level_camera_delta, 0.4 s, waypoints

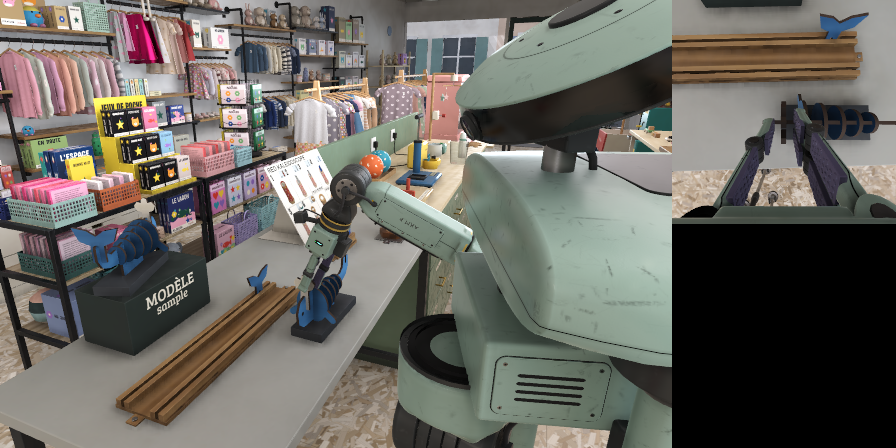R -62 436 885, -37 91 17, 42 0 91, 24. Base. Camera 586, 0 33 94, 100 1 0

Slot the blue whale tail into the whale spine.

R495450509500510500500
